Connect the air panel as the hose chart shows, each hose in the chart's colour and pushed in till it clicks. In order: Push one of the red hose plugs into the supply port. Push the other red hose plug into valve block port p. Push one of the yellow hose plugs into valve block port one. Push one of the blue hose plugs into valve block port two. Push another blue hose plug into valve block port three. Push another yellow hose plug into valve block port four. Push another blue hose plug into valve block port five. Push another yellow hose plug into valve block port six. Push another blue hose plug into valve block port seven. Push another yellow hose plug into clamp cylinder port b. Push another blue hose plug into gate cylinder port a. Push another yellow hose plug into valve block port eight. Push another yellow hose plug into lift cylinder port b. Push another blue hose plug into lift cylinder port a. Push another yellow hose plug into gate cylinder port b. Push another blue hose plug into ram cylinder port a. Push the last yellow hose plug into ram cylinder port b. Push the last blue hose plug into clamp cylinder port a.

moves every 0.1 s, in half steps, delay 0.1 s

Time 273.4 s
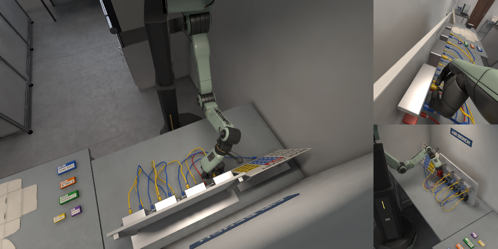C562 R532734303525594476408516465005t522539628i524575631m508552582r487550571e524714406

R486468523m500500506r500499506
R482468537r500498505
R485472557r500499503
R498478571
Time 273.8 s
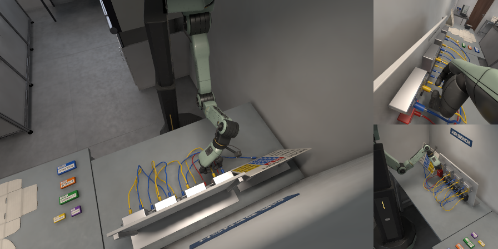C562 R529727309525594475408516465005t522539628i524574631m508552589r487549578e523715407

R534486569499504504500r500500501
R571496563497506509500
R591508558497504509500
R594518551497504509500
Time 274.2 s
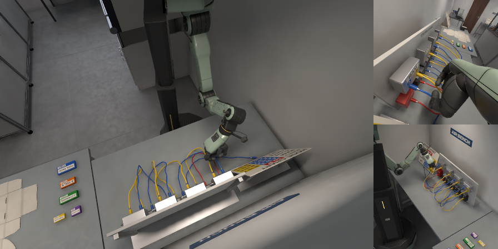C562 R538724323521594473406511467005t522539628i524574631m508552589r487549579e527720416

R585538547499506506500
R574556542499506506500
R567570539499504506500
R567574537499504506500
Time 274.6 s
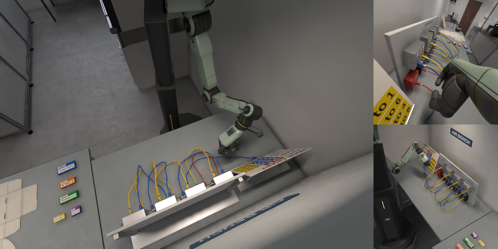C562 R556734333514594470405505471005t522539628i524574631m508552589r487549579e534722424

R565574536497506507500
R565574536497506507500
R565576536497504507500
R564574534497504507500
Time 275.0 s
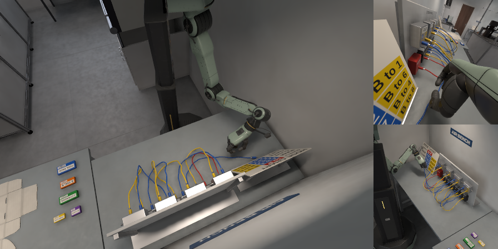C562 R570751341507594467403499475005t522539628i524574631m508552589r487549579e538724431

R561572526499506506500
R556570517499506506500
R542568495499504504500
R529558477499502504500
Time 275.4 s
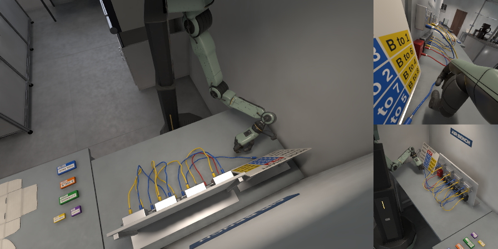C562 R583767346500594465402493479005t522539628i524574631m508552589r487549579e545722433

R513532482
hold
hold
hold
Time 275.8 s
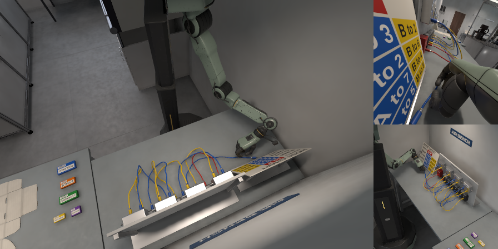C562 R585773343498594465402491480004t522539628i524574631m508552589r487549579e550718429

R500500500
hold
R502510489
R503524471
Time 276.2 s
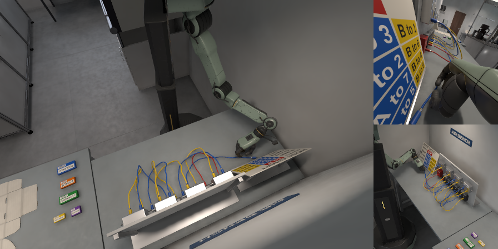C562 R585774343499594465402491480004t522539628i524574631m508552589r487549579e550718429

R503528467
R503524481
R500520498
R496516511500502498500
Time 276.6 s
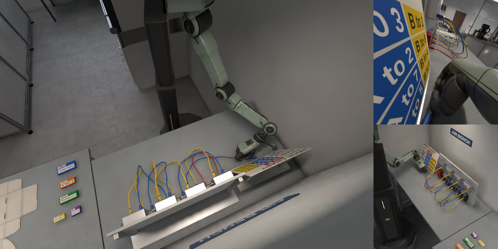C562 R586780337499594465402491480004t522539628i524574631m508552589r487549579e553715425

R492510524500506498500
R486506537500510500500t499499501
R479506546500512502500
R478506548500514502500
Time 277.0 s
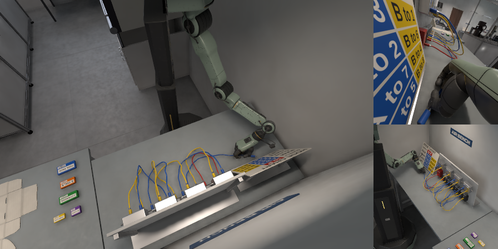C562 R584781343498594465401492486005t524539628i524574631m508552589r487549579e551717427

R481498542500512502500
R487484529500508502500t497500501
R496474515500500502500
R505470505502488500500t499500500
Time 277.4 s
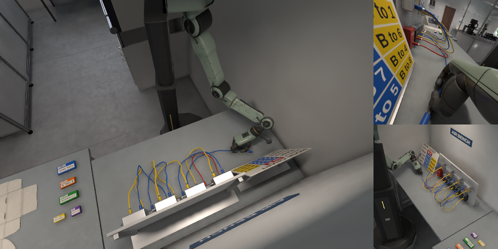C562 R580778351495593465401492493005t522539629i524574631m508552589r487549579e548720432

R509476503502478498500t500500499
R509486503502470498500t501500499
R511492504502464498500
R511494504499464496500
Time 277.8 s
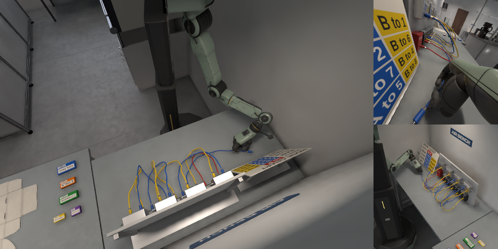C562 R582774351503594466404494474005t522539629i524574631m508552589r487549579e544724436

R511494504499464496500
R511494506501464496500
R511494506501464496500
R511494504499464496500
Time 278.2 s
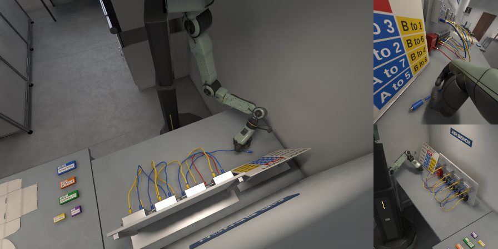C562 R585773353515594470414497448005t522539629i524574631m508552589r487549579e536728443

R511494502499464494500
R511496502501464494500
R509496503501464496500
R509496503501464496500
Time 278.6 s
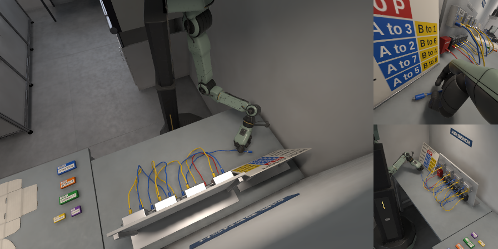C562 R588772353526594476432500427005t522539629i524574631m508552589r487549579e528731448

R509498503501464496500
R509498503501464494500
R509498503501464494500
R511500502499464496500
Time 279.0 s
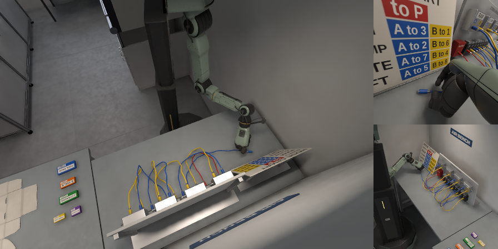C562 R591771355534593486455503411005t522539629i524574631m508552589r487549579e522732451

R512502502499464496500
R512506502501464496500
R511512502501466494500
R506514501501466494500
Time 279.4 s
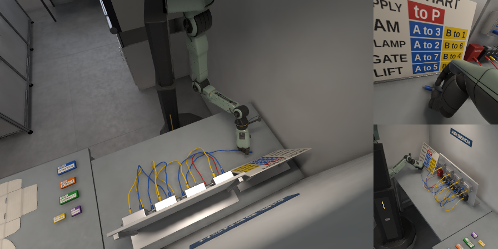C562 R594772355539592497482504402005t522539629i524574631m508552589r487549579e519733453

R502512500501472496500
hold
hold
R502500502500500500500
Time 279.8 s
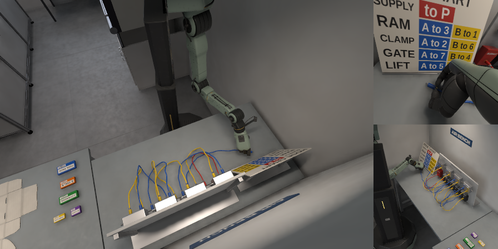C562 R595774356541591504497505400005t522539629i524574631m508552589r487549579e517733453

hold
R503502495500504500500
R508508487500510500500
R513514482500514500500
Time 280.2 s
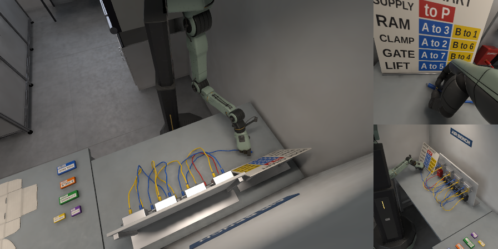C562 R595774355541591503495505400005t522539629i524574631m508552589r487549579e518733452

R515516479500516500500
R510516484500512500500
R503520493
R500520500
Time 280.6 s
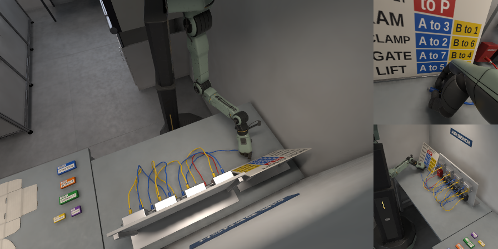C562 R598778351541591499486506401005t522539629i524574631m508552589r487549579e521732449

R500516500
R500510500
hold
R500502500
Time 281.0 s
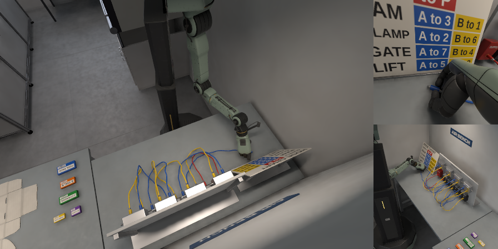C562 R598781351541591499486505401005t522539629i524574631m508552589r487549579e521732449

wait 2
Rt500501500i500498500
Rt500504500i501495500
hold
Rt500504500i501495500
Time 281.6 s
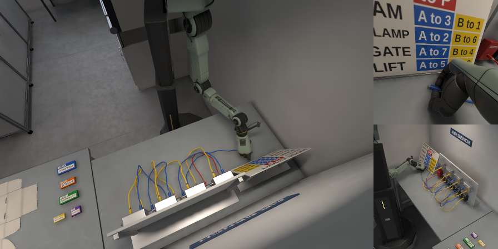C562 R598781351541591499486505401003t522540629i524572631m508552589r487549579e521732449

Rt500502499i500497498
Rt501510494i502489493m500500497r500500497
Rt503518489i504482488m500500496r500500496
Rt503521488i504481488
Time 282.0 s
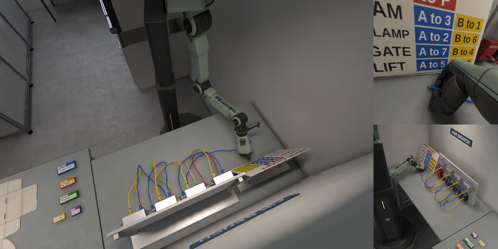C562 R598781351541591499486505401000t522542628i524569630m508552589r487549579e521732449

R500494502500502500500t503521488i504480488m500500496r500500497
R498472502500512502500m500500496r500500497
R491448506501522504500m500500496r500500497
R462436513501520504500m500500496r500501497
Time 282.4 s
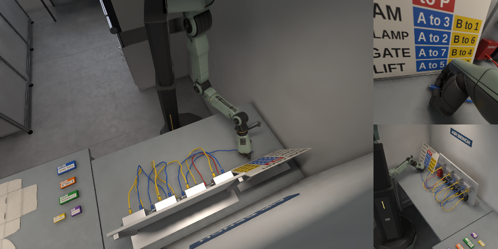C562 R597779351541591498482505402000t523543628i525568630m508552583r487549574e521732449

R431440522501516504500m500500496r500501497
R410456529500516502500
R398472533500516502500m500501497r500501497
R394482534501516504500
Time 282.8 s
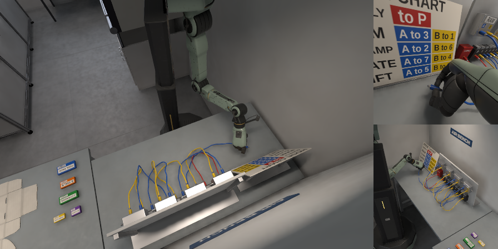C562 R584767355538592492468505405000t523543628i525568630m508552578r487550571e516734455

R394486534501516504500
R394486532501516504500m500501499r500501498
R394486534501516504500
R392488534501514504500
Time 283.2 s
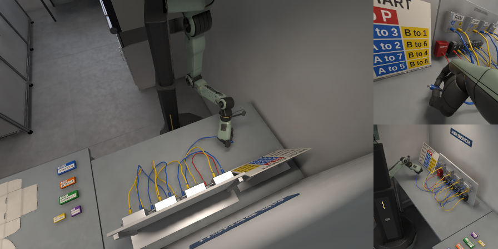C562 R561763362535593488457504410000t523543628i525568630m508553576r487551568e506734469

R392494534501514504500
R398514531501514504500
R405526526501516504500
R413492511501518504500
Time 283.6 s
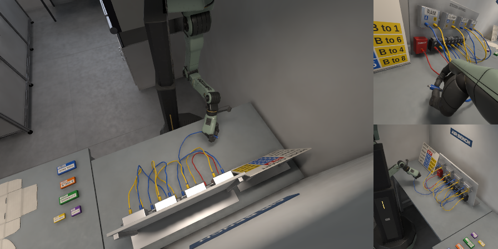C562 R538762370532593485448504415000t523543628i525568630m508554576r487551567e501732483

R418452495501518504500
R412454484501516506500
R401476480501516506500
R393492479501516504500
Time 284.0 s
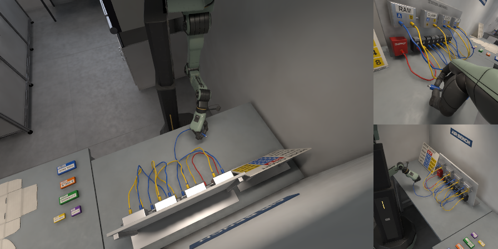C562 R519757370528594481438503422000t523543628i525568630m508554576r487551567e505732487

R391500478501516504500
R397498467499516504500
R409490452499518506500
R446470430501518506500
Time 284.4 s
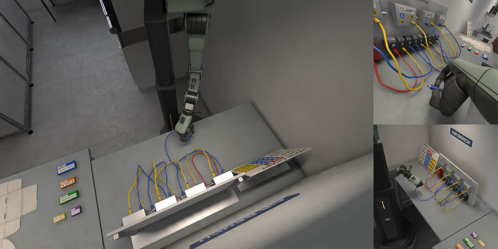C562 R496756364525594478429503429000t523543628i525568630m508554576r487551567e511733480

R483452412501520506500
R512442405501518506500
R527440408501516504500
R530440410499516504500
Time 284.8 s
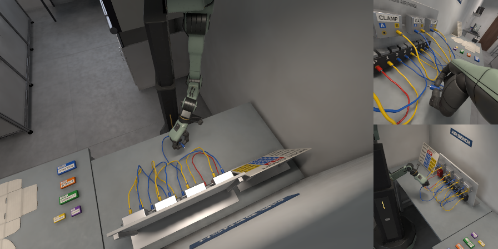C562 R490747346519595476420501440000t523544628i525568630m508554576r487551567e508734457

R530442410499514504500
R532442410500514502500
R532444410500516502500
R531456406500514502500
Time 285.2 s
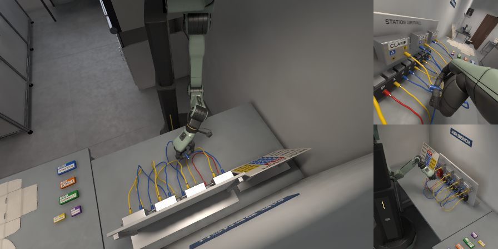C562 R496735326514596474414499449000t522544628i525568630m508554576r487551567e510729432

R533472407498512502500
R531500420498512502500
R526526437498510502500
R516526465
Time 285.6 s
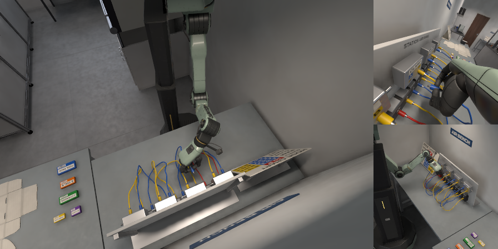C562 R503729306509596473409497459000t522544628i525568630m508554576r487551567e515719412

R505510491498502500500
hold
R498500502
R500502500
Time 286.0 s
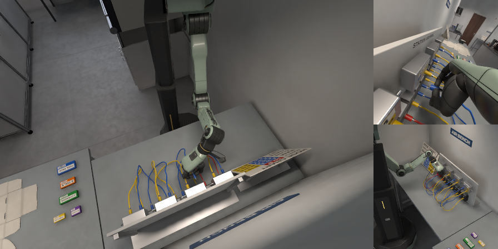C562 R505732301508596472408496462000t522544628i525568630m508554576r487551567e517717409

R502504498
R506510487495502497500
R512514476489504496500
R512510474491504497500
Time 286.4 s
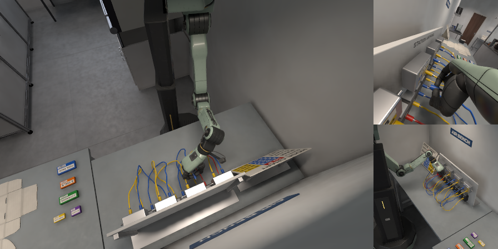C562 R506733300509595471407497462000t522544628i525568630m508554576r487551567e517717409

R509504480
R506500485
R504500487
R504498489
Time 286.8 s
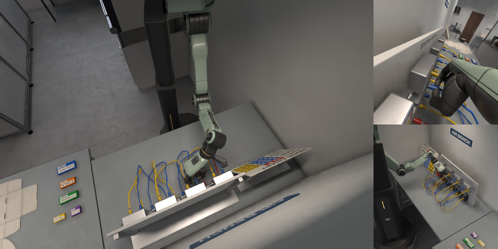C562 R508735295509594467407497464000t522544628i525568630m508554576r487551567e518716407

R505498491
R507498491
R507498491
R509498490t504520489i504479486
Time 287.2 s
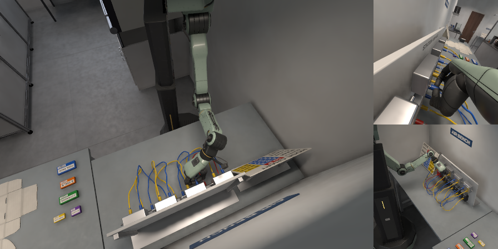C562 R508734294509594467407497464000t522544627i525569631m508554576r487551567e518715406

R509498492
hold
hold
hold
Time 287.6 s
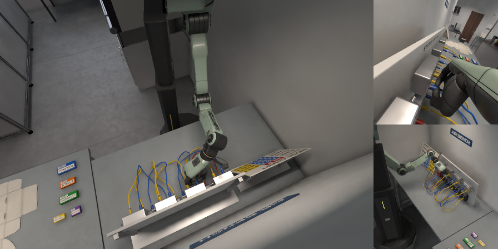C562 R509734293509594467407497465000t522544627i524569631m508554576r487551567e518715405

R512498490
R518498485
R521500480
R520502476
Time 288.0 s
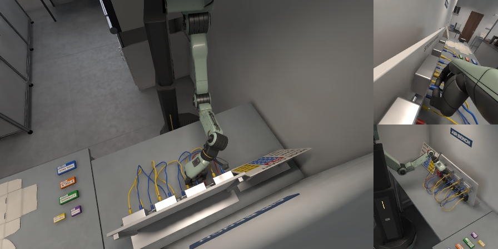C562 R509734293509594467406497465000t522544627i524569631m508554576r487551567e519714405

R519500481
R518496485
R511496492
R506498499
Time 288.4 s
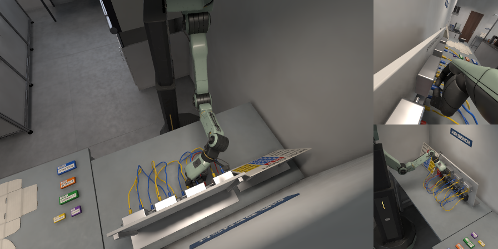C562 R510734292509594467406497465000t520545627i524569631m508554576r487551567e519713404

R503500504
R501500506
R501500506
hold
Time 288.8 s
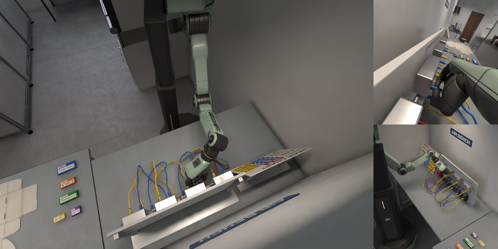C562 R510734292509594467407497464000t522545628i524569631m508554576r487551567e518714405

hold
Rt501510495i502488494
Rt499500500i500499500
Rt500499500i500501500
hold
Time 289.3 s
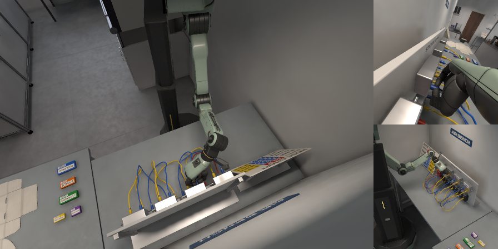C562 R510734292509594467407497464000t522544628i524569631m508554576r487551567e518714405

Rt500499499i500501499
Rt500498500
Rt500496500i500503499
Rt500497500
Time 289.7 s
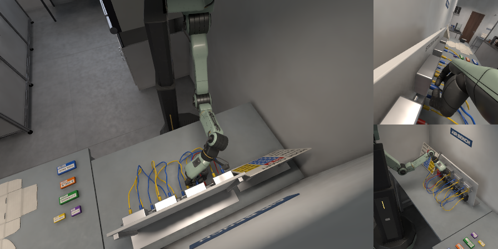C562 R510734293509594467407497464001t522542628i524572631m508554576r487551567e518715405

Ri500503500
Ri500501500m500499504r500499504
R498492502t500499501m500499507r500497507
R497478509i500499500m500500507r500498509
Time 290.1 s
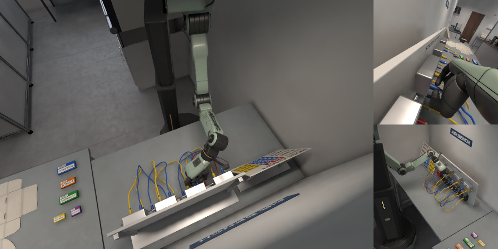C562 R510734293509594467407497464005t522540627i524575631m508553578r487551569e518715405

R493470519m499500507r500498507
R487468533m499500507r500500505
R480468550r500500503
R472468565r500500502
